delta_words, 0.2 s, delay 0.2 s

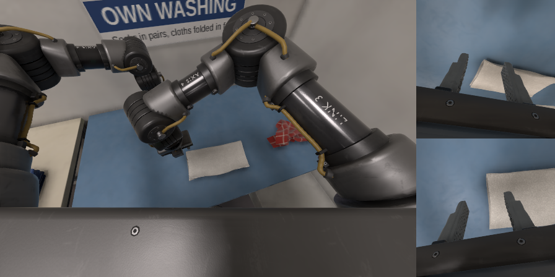R -111 490 265, 1 96 29, 94 -11 34, 53. L -166 489 390, 20 96 -21, 93 -11 36, 50. Base. Head 0 57. Camera 1415, 0 84 54, 100 0 0

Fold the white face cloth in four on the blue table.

R right 0 tipaway 0 close 3 L right 0 tipaway 0 B500500500
